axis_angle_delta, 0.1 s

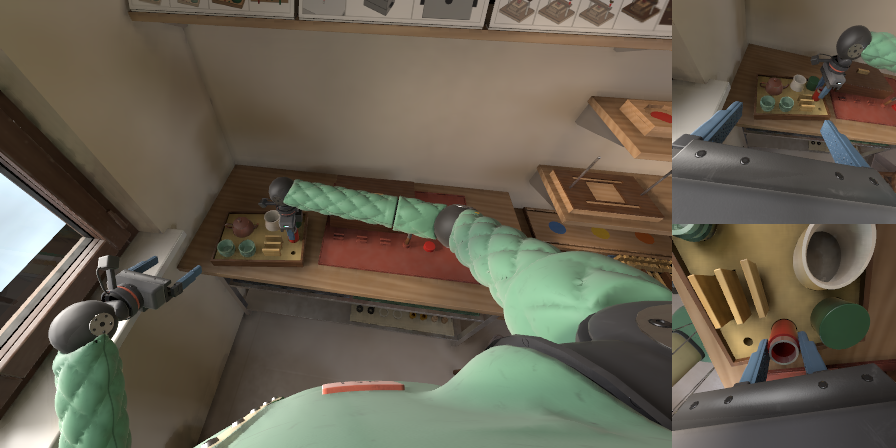R 731 8 76, 0 0 -100, 97 -24 0, 39. L 532 297 286, 78 -37 -50, -43 -90 0, 110. Base. Head -13 52. Camera 133 -15 870, 59 -14 -79, -22 -97 0

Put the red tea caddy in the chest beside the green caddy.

right position: 0.0 0.0 -0.5; gripper: 3.4
left position: 0.0 0.0 0.0
base: 0.0 0.0 0.0
head: 0.1 0.0
